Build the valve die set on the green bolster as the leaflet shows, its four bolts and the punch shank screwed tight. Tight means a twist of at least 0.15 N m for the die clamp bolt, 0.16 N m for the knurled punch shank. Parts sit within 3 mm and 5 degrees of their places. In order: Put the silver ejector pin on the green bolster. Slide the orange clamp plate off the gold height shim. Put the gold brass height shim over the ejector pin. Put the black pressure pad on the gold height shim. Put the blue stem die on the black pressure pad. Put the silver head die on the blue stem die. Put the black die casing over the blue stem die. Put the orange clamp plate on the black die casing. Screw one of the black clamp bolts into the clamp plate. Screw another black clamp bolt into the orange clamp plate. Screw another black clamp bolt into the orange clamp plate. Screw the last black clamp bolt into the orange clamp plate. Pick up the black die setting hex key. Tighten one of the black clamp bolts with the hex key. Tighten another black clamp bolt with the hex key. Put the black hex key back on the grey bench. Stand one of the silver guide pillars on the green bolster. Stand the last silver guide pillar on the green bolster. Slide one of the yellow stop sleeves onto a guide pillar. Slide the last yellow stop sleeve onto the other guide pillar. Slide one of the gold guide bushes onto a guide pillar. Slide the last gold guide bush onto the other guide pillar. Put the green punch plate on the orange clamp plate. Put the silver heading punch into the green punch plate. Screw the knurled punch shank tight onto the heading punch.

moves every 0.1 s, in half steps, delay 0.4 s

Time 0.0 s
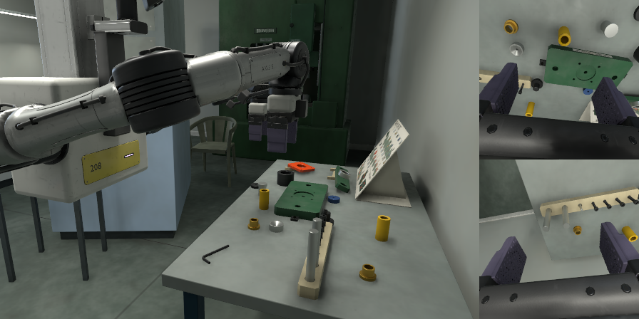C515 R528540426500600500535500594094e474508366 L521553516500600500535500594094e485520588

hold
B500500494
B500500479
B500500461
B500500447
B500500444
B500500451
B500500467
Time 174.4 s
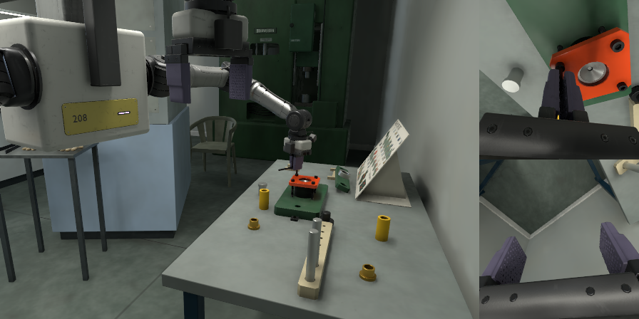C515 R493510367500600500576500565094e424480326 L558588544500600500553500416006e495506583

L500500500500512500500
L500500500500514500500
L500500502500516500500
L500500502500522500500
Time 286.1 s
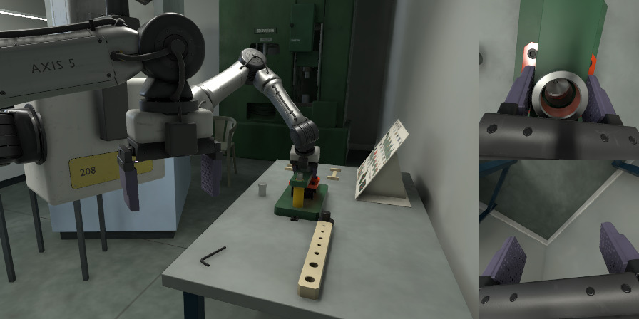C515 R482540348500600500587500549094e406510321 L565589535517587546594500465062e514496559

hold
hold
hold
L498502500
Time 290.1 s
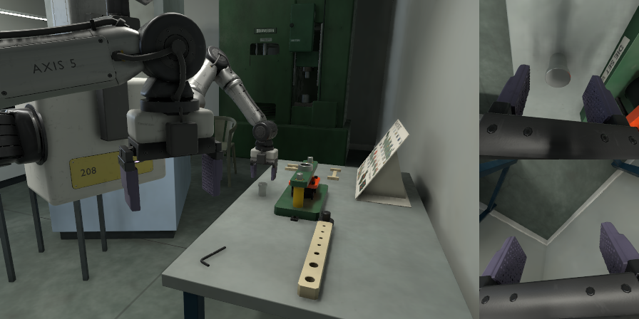C515 R482540348500600500587500549094e406510321 L528600552500600500594500465068e478494575

hold
hold
L500500500
hold
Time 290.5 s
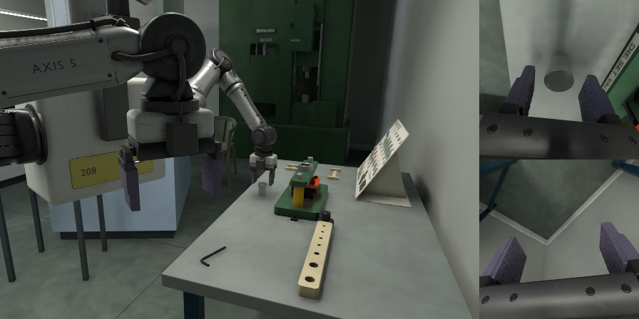C515 R482540348500600500587500549094e406510321 L528605550500600500594500465057e482496576

hold
L500500500500500500460
L500500500500500500460
L500500500500500500460
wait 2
L500500500500500500460
L500500500500500500461
hold
L500490500
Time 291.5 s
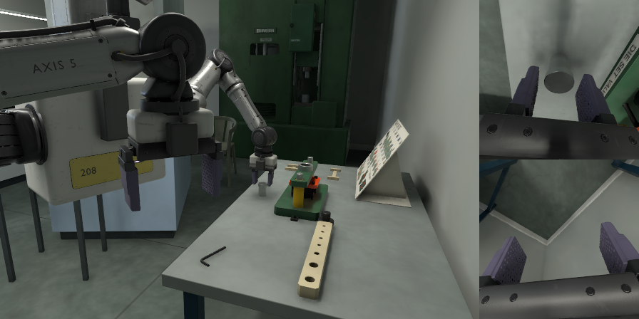C515 R482540348500600500587500549094e406510321 L528605550500600500594500465040e482496576

L500470500
L504444498
L508416499
L518400493e451466491
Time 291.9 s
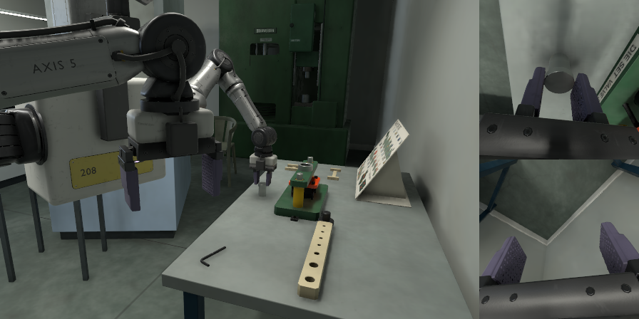C515 R482540348500600500587500549094e406510321 L527605550500600500594500465035e482496576

L529394488
L543400481
L560412476
L576426467
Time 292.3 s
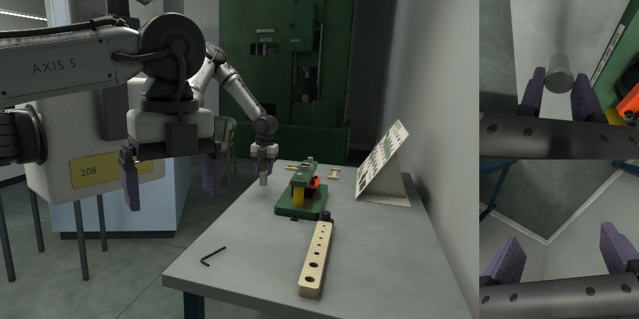C515 R482540348500600500587500549094e406510321 L529589549500600500594500466035e473489574

L589444462
L593464458
L595480458
L581494465
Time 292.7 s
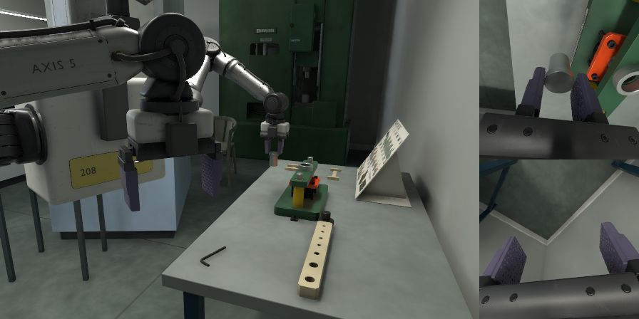C515 R482540348500600500587500549094e406510321 L539571545500600500594500465035e472485572

L558510476
L531516486
hold
L502500500
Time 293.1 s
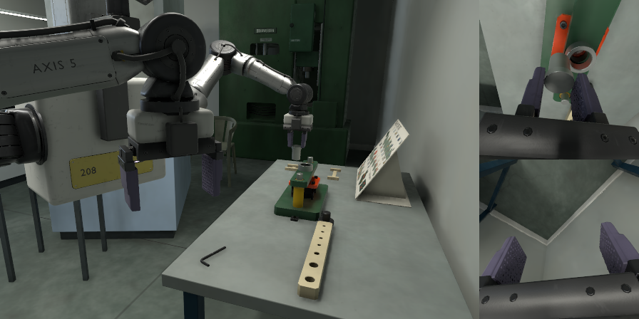C515 R482540348500600500587500549094e406510321 L560565535500600500594500465035e491490569

hold
hold
hold
L502502500
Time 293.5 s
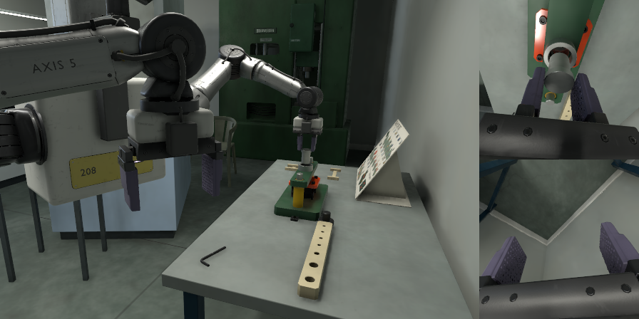C515 R482540348500600500587500549094e406510321 L564567533500600500594500465035e496492568

L502504500
L500506500
L500508500
L500510500
L500508500
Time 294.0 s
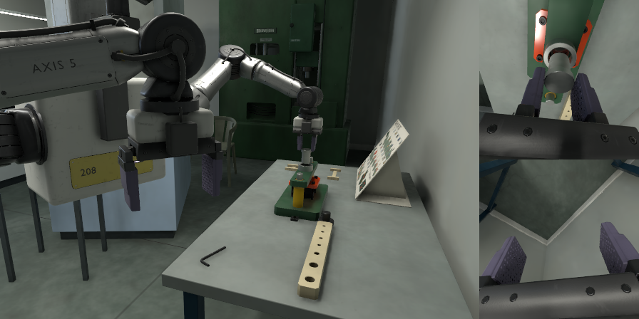C515 R482540348500600500587500549094e406510321 L564567533500600500594500465035e496492568

L500508500
L502508500
L502510500
L500508500
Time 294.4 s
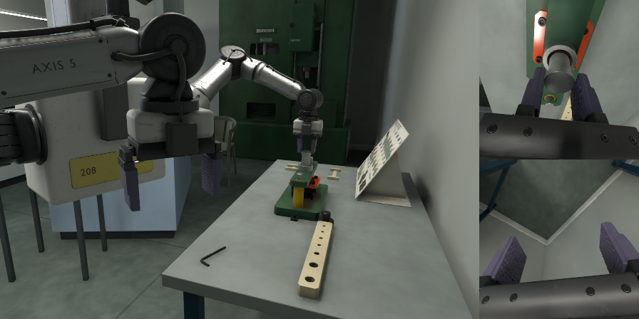C515 R482540348500600500587500549094e406510321 L564570533500600500594500466035e497493568

L500508500
L500508500
L500510500
L500510500
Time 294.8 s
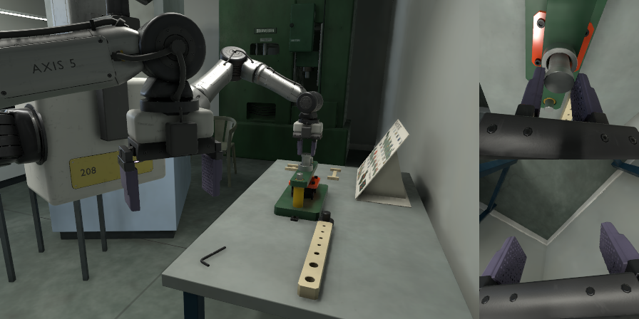C515 R482540348500600500587500549094e406510321 L564572533500600500594500466035e498494568

L502508500
L500508500
L500508500
L500508500
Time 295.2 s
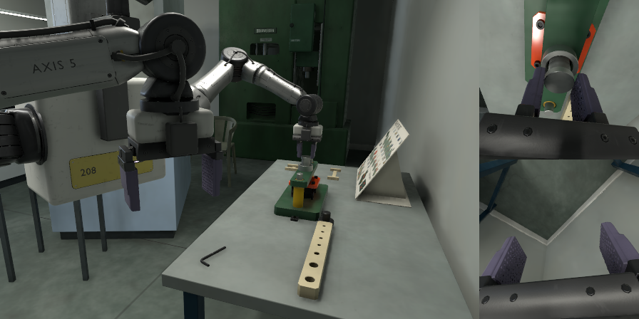C515 R482540348500600500587500549094e406510321 L564574533500600500594500466035e498494568

L500508500
L500510500
L500510500
L500508500
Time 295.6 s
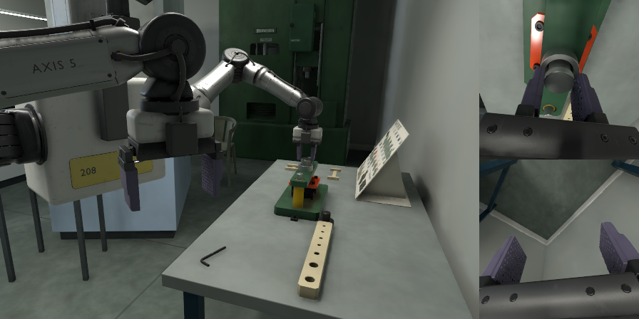C515 R482540348500600500587500549094e406510321 L564576533500600500594500465035e499495568

L500508500
L500508500
L500496500
hold
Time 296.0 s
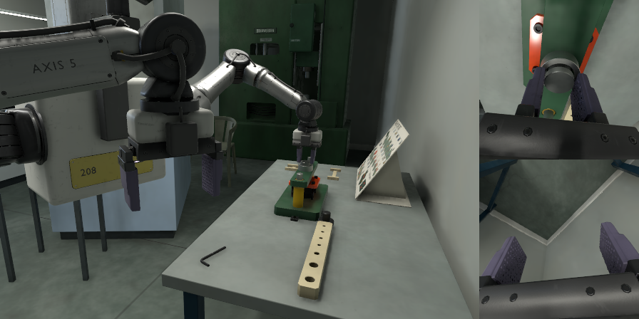C515 R482540348500600500587500549094e406510321 L564579533500600500594500466035e500496568

hold
hold
hold
hold
